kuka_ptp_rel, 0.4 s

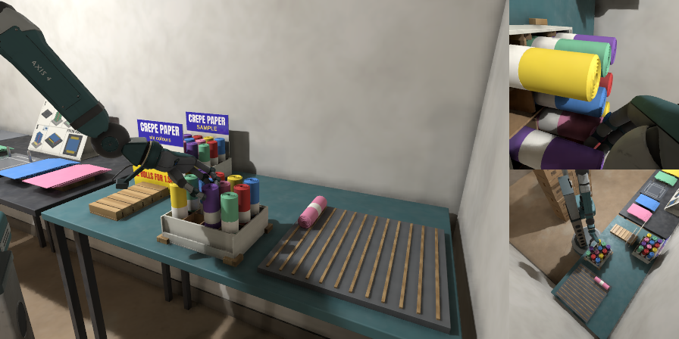R joints 99 13 134 -29 -62, -42 -521 140, -61 -49 -62, 59 -80 5, 34, tips 16 22 124, 21 70 125, 4 71 126. Torso joints 558. Base. Camera -713 -279 432, 83 -46 -32, -48 -88 0

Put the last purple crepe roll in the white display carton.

PTP_REL {A1 0.05, A2 0.23, A3 0.01, A4 -0.24, A5 -0.02}
GRIP(19.0)
SET_thumb({thumb_x -0.1, thumb_y -1.7, thumb_z 0.1})
SET_index({index_x 0.1, index_y 1.2, index_z 0.1})
SET_middle({middle_x -0.1, middle_y 1.1, middle_z 0.1})
